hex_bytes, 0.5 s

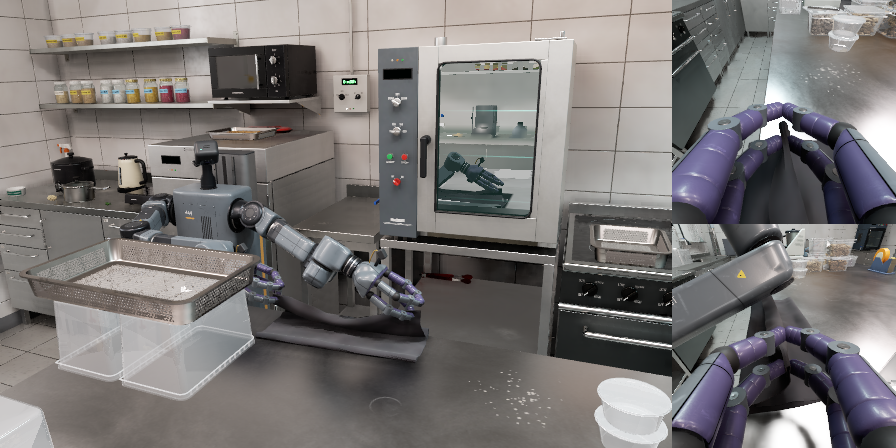R -190 605 1442, 83 27 -49, -51 0 -86, 0, tips 22 -5 176, 22 8 178, -22 12 177, -22 -6 176. L 183 604 1306, 80 47 -37, -42 0 -91, 0, tips 22 4 177, 22 -8 178, -22 -8 177, -22 10 177. Camera 705, -1 27 96, 100 3 0

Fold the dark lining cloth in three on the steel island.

6379AC8717427F6839FFF8008008008008008008008008008008008006539838D07DC7E781EFFF800800800800800800800800800800800800
